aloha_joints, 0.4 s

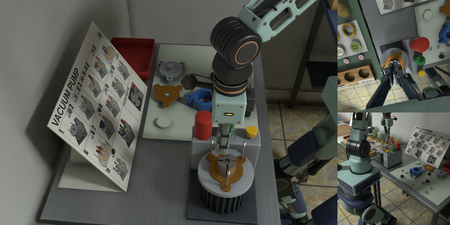R joints -10 16 9 107 -3 57 31, 453 141 221, 0 0 -100, -18 -98 0, 3. Torso joints 351. Base. Camera 602 641 873, -4 -68 -73, -100 9 -2
[-0.183, 0.287, 0.161, 1.859, -0.051, 1.001, 0.545, 0.02, 0.351, 0.000, 0.000, 0.000]

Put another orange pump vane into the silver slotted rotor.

[-0.184, 0.292, 0.160, 1.873, -0.052, 0.981, 0.547, 0.00, 0.351, 0.000, 0.000, 0.000]
